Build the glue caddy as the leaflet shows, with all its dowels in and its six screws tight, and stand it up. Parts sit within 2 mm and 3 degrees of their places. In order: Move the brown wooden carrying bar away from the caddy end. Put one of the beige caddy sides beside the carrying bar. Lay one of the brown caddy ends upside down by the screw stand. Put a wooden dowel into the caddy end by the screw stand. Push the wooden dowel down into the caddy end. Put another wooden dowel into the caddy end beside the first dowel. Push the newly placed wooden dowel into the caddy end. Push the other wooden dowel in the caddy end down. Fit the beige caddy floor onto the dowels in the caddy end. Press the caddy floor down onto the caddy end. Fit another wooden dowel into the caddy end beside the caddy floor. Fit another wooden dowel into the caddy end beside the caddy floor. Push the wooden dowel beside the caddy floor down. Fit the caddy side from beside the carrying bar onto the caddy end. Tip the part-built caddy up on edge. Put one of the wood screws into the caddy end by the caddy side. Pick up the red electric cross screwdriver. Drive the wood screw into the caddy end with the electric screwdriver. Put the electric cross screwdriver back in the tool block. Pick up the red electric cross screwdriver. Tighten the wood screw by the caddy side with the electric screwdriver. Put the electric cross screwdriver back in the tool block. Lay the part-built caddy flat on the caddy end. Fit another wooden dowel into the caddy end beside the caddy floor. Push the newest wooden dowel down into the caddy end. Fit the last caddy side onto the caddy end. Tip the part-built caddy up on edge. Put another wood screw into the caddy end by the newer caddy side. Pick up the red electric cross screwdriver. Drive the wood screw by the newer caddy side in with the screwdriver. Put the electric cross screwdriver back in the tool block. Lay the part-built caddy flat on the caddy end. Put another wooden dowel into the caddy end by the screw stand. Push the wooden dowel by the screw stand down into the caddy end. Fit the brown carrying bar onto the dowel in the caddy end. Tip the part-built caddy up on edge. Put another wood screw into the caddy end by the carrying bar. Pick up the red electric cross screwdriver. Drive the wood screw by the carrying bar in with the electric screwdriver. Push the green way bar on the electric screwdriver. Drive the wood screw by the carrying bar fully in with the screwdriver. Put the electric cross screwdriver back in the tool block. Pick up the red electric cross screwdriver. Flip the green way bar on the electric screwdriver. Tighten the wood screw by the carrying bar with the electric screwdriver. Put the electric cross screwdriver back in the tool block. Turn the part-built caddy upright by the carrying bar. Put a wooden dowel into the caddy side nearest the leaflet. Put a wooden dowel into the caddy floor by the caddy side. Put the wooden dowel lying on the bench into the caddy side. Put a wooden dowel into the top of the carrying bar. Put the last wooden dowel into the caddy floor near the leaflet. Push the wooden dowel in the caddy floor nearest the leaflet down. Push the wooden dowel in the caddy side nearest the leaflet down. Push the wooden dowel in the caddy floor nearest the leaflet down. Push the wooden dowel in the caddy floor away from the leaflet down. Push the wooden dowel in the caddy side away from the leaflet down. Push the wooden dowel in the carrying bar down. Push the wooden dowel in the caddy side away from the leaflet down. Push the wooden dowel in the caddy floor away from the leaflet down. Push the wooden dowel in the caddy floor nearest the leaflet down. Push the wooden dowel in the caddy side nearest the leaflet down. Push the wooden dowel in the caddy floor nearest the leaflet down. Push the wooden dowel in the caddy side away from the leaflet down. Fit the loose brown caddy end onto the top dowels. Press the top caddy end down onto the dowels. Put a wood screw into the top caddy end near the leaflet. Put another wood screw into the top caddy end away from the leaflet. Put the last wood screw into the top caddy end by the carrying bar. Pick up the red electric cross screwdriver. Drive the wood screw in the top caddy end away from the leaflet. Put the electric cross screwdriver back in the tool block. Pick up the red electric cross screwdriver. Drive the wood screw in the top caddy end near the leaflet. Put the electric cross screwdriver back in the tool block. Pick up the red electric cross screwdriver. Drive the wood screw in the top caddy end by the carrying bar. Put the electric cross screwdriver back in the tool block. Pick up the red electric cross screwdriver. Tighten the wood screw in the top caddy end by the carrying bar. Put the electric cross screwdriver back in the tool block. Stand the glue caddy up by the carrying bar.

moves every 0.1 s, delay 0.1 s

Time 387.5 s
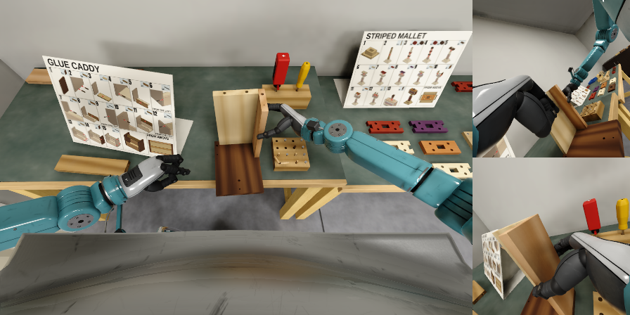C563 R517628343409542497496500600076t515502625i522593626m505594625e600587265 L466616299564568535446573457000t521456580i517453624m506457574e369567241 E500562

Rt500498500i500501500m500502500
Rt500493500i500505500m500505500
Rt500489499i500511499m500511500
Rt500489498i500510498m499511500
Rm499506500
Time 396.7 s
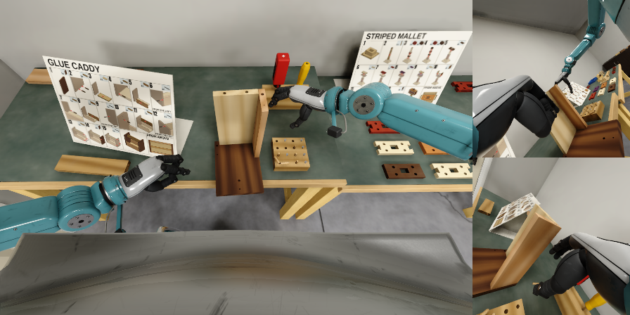C563 R535620346469594516432466565073t515504625i521594626m504591625e612567271 L466616299564568535446573457000t521456580i517453624m506457574e369567241 E500562

R504498500509493489500t500501500i500498499m500499500
R504498500509493489500t500498500i500496499m500499500
R504498500510493489500i501496499
R503498499510493489500t500499500i501500500m500498500
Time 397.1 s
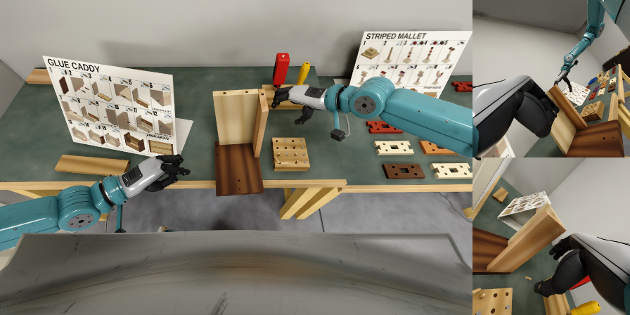C563 R537619346482595526421470553066t515507625i521590626m504588625e613566271 L466616299564568535446573457000t521456580i517453624m506457574e369567241 E500562

R503498499510493489500i500496500
R503498499510493489500t500507500m500498500
R503498500510493489500t500501500i500499500m500498500
R503498500509493489500t500502500i500496500m500497500
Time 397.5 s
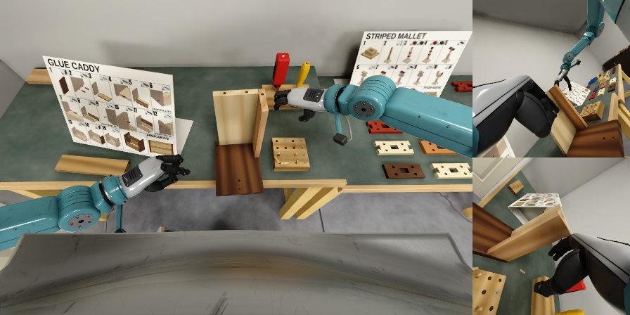C563 R539618347496591541410479539060t515510625i521586626m504586625e614564271 L466616299564568535446573457000t521456580i517453624m506457574e369567241 E500562

R504498500509493489500t500507500i500494500m500497500
R504498500510493489500t500501500i500499500
R504499500510493489500t500501500i500499500
R504500500509493489500t500508499i500493499m500495499
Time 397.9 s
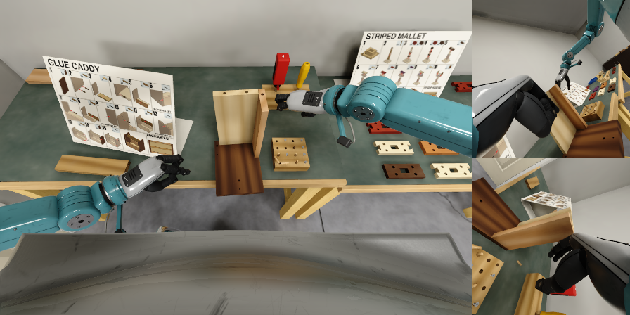C563 R541617347506584554404490527055t515512625i521583626m504583625e615564271 L466616299564568535446573457000t521456580i517453624m506457574e369567241 E500562

R503499500508494491500t500501500i500498500m500498500
R502499499507495493500t500504500i500498500m500498500
R502500499504497495500t500496500i500502500m500500501
R502500499502498497500
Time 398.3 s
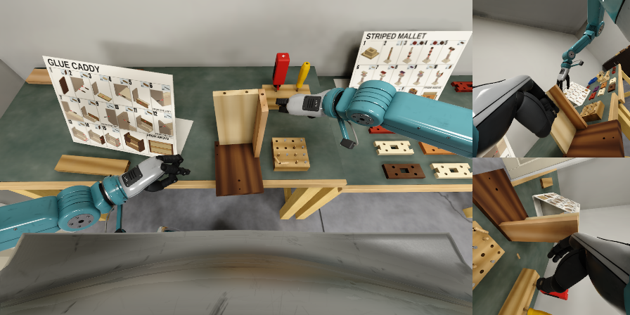C563 R542616347510578562402498519048t515516624i521580625m504580625e615564270 L466616299564568535446573457000t521456580i517453624m506457574e369567241 E500562

R501500500502499498500t500497500
hold
R500500500500500500500
R500500500
hold
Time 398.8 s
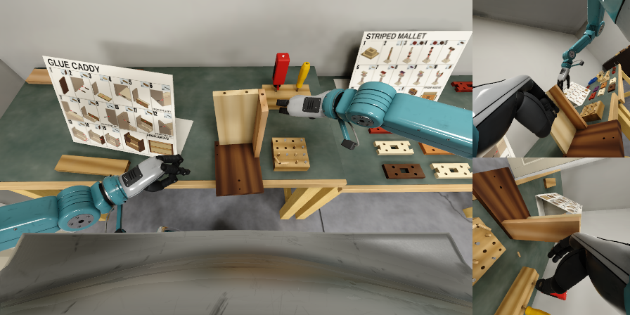C563 R543616347512577563402500518052t515513624i521581625m504580626e615563270 L466616299564568535446573457000t521456580i517453624m506457574e369567241 E500562

hold
Rt500497500i499504501m500496498
Rt500490501i498512501m500479487
Rt500481500i496519500m501466468
Rt500479499i495519498m502472459
Rt500485498i496512497m502486468
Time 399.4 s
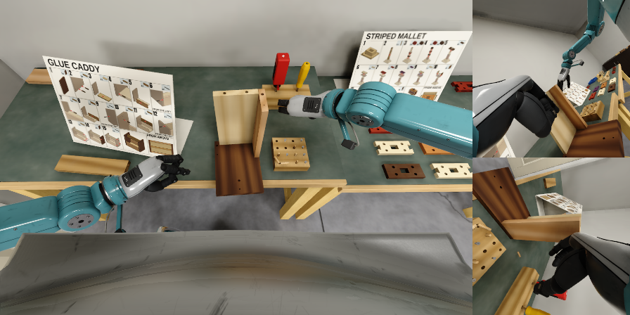C563 R543616347512577563402500518057t515503625i519593626m504557611e615564270 L466616299564568535446573457000t521456580i517453624m506457574e369567241 E500562

Ri498505498m501497481
Rm500499491
hold
hold
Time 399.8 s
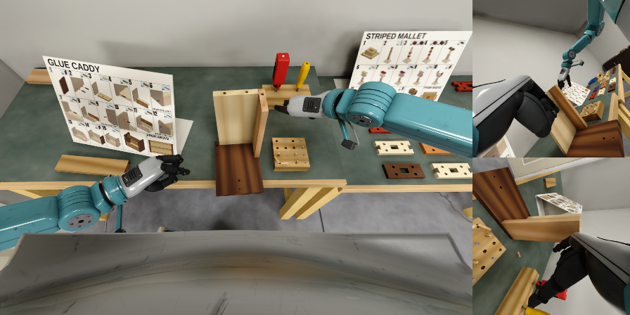C563 R543616347512577563402500518071t515488623i515605624m506544575e615564270 L466616299564568535446573457000t521456580i517453624m506457574e369567241 E500562

Lt499500507i499490503m500500504
Lt498507528i499472505m499498521
Lt496531542i501458503m498477542
Lt495549534i503454497m498445544
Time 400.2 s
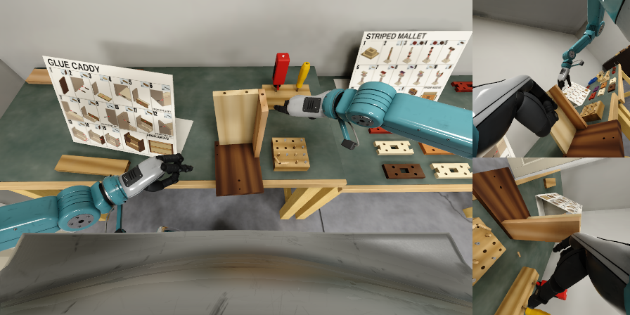C563 R543616347512577563402500518071t515488623i515605624m506543574e615564270 L466616299564568535446573457000t520458599i516435628m506457589e369567241 E500562

Lt496548515i505467495m499447527
Lm500464509
Lt499513498m500482500
hold
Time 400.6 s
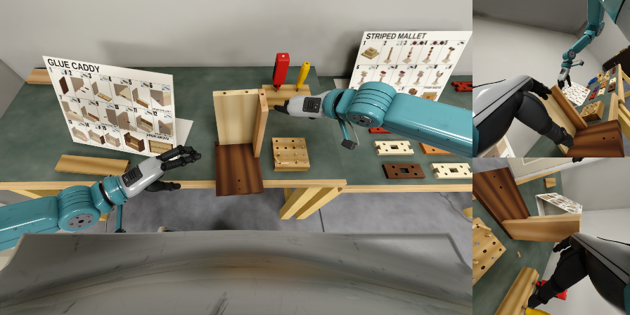C563 R543616347512577563402500518071t515488623i515605624m506543574e615564270 L466616299564568535446573457096t515510624i521395625m504398626e369567241 E500562

hold
R501504501e500503501 L499504499e500506495
R501511501e500513500 L498511499e501514494
R500519500e500523499 L499519500e501521495
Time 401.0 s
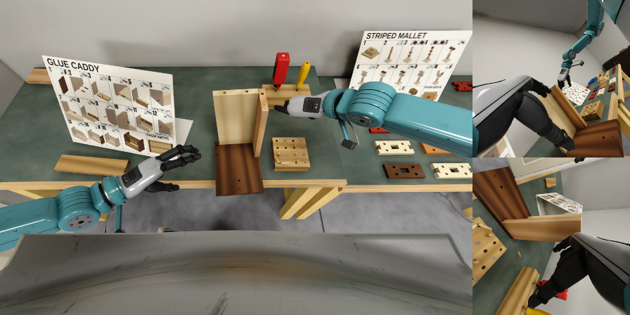C563 R543618347512577563402500518071t515488623i515605624m506543574e615565270 L466618299564568535446573457096t515512623i521395624m504394625e369569239 E500562

R500525500e499528499 L500524501e502526497
R500526501e500529499 L500526501e502526498
R500524500e500527499 L500525500e501525498
R500522499e501525500 L500521500e500522498
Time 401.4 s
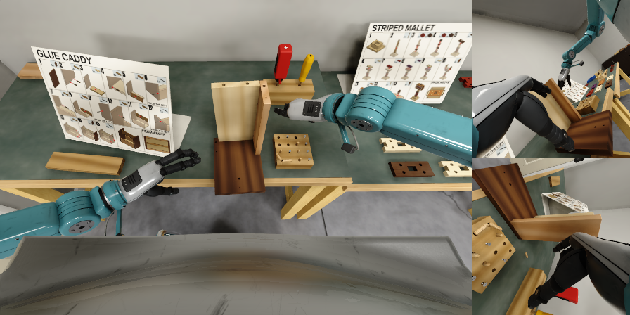C562 R541615350510577563401500516071t515488623i515605624m506543574e615562273 L465615300563568536447573456096t515512623i521395624m504394625e369565238 E500562

R500521500e501525500 L500520500e500522499
R500521500499500500500e501525500 L500521500499500500500e500522499
R500521500e501525500 L500522500e500522499
R500520500e501525500 L500520500e500522498
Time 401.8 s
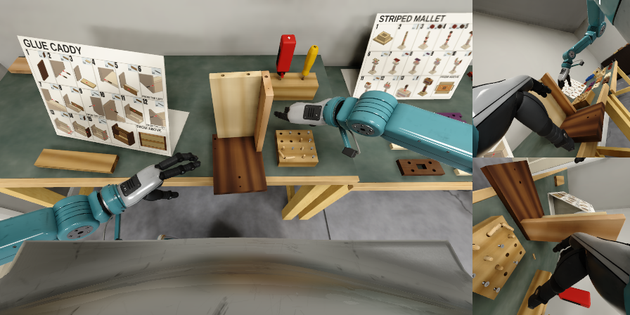C562 R547618344511577563401500517071t515488623i515605624m506543574e621567267 L471618295564569535447572456096t515512623i521395624m504394625e375568233 E500562

R500517500e502525500 L500517500e500521498
R500512500501500500500e502521500 L501512500501500500500e499517497
Re501512499
R500500500
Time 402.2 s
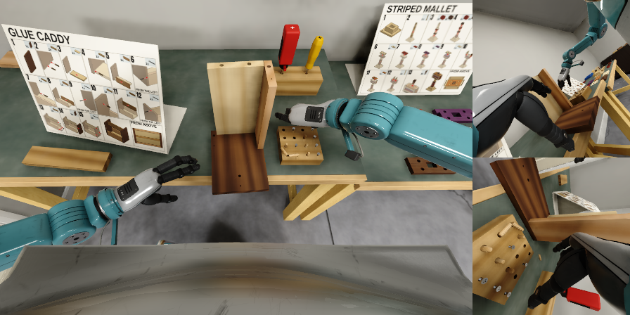C561 R545617344511577563401500517071t515488623i515605624m506543574e619569267 L469616295564568536447572456096t515512623i521395624m504394625e373569232 E500562

hold
hold
hold
hold
